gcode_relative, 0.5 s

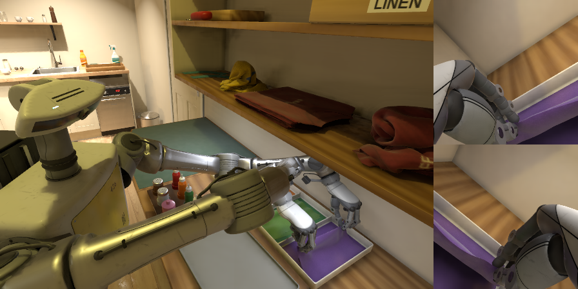R 663 103 79, 12 -15 -98, 60 -77 19, 0, tips 18 44 133, 25 58 135, 6 56 134, -11 46 60. L 832 199 79, 12 -16 -98, -58 79 -20, 0, tips 18 -45 133, 26 -58 135, 7 -56 134, -11 -46 60. Base. Camera 398 -421 699, -2 89 -46, 100 3 2

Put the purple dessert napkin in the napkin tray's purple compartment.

T1 G91 G1 X-7.4 Y12.5 Z-18.5 A4.1 B3.1 C0.0 S0.0
T2 G91 G1 X-7.9 Y14.5 Z-20.1 A4.5 B3.3 C0.2 S0.0
